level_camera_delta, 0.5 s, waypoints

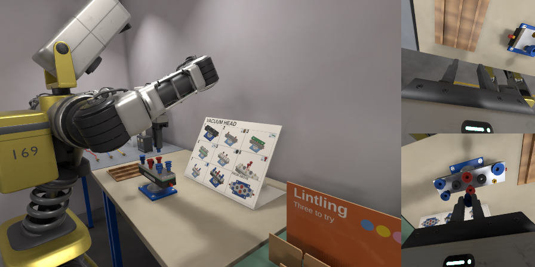R -178 211 871, 0 100 -1, -58 1 81, 17. L -410 215 1018, 0 100 0, 60 0 -80, 44. Base. Camera 405, -1 20 98, 100 5 0

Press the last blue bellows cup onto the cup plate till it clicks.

R449532565501499500483 L500500500500500500500 B500500500
